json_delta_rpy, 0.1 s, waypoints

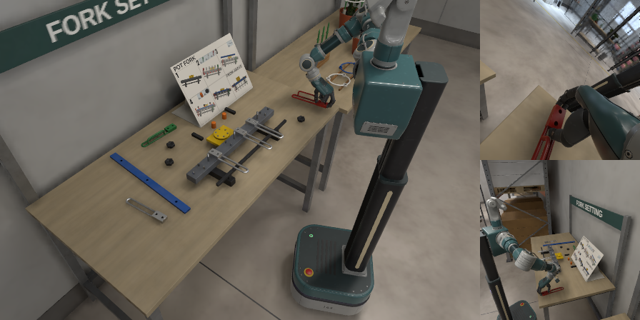R 174 -446 41, 0 0 -100, -95 33 0, 43, tips 15 17 125, 23 76 125, 6 76 125, -10 41 57, -21 41 52. Base. Camera 289 1056 1074, 14 -70 -70, -98 -19 0

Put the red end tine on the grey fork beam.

{"arm": {"position": {"x": -0.5, "y": 0.2, "z": 11.0}, "rotation": {"roll": -0.1, "pitch": 0.4, "yaw": -0.5}, "grip": 0.30, "thumb": {"thumb_x": 4.7, "thumb_y": 45.6, "thumb_z": -18.2}, "index": {"index_x": -1.8, "index_y": -25.1, "index_z": -7.0}, "middle": {"middle_x": -0.7, "middle_y": -23.9, "middle_z": -9.0}, "ring": {"ring_x": 0.1, "ring_y": 1.9, "ring_z": -0.9}, "little": {"little_x": 0.8, "little_y": -0.9, "little_z": 0.7}}, "base": {"forward": -0.3, "left": 0.1, "turn_left": 0.0}}
